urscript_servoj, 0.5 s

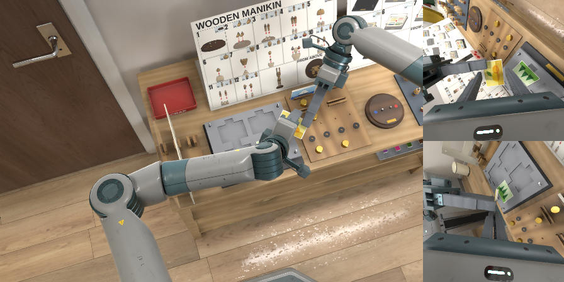R joints 84 37 -91 71 130 -94 -12, 599 -187 154, -50 49 -71, 50 -50 -71, 4. L joints 76 16 -89 113 39 -66 -31, 603 -146 144, 50 -50 -71, -50 50 -71, 68. Torso joints 663. Base. Camera 218 136 1233, 35 -5 -94, -28 -96 -5
servoj([1.4582, 0.6527, -1.5806, 1.2410, 2.2737, -1.6368, -0.2111]) # right
rq_move(247) # right
servoj([1.3314, 0.2717, -1.5488, 1.9746, 0.6837, -1.1573, -0.5333]) # left
rq_move(119) # left
set_torso([0.663])
set_base([0.000, 0.000, 0.0000])

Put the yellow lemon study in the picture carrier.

servoj([1.4577, 0.6527, -1.5802, 1.2404, 2.2748, -1.6383, -0.2128]) # right
rq_move(211) # right
servoj([1.3312, 0.2696, -1.5479, 1.9745, 0.6816, -1.1653, -0.5262]) # left
rq_move(161) # left
set_base([0.000, 0.000, 0.0005])
